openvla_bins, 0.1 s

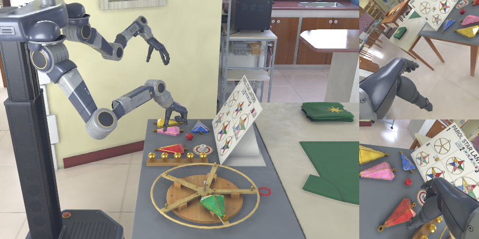R -17 28 1715, -1 91 41, 81 -24 54, 69, tips 15 -10 124, 15 104 124, 6 43 74, -10 40 66, -21 39 60. L -133 -335 2243, -1 91 42, -91 -19 38, 96, tips 15 12 123, 21 -106 124, 4 -106 125, -13 -107 122, -28 -104 102. Base. Camera 1650, 1 -91 -43

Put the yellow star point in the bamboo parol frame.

122 120 146 128 118 123 183 128 128 128 128 128 128 128 128 128 128 128 128 128 128 128 128 128 128 128 128 128 255 128 128 128 128 128 128 128 128 128 128 128 128 128 128 128 128 128 128
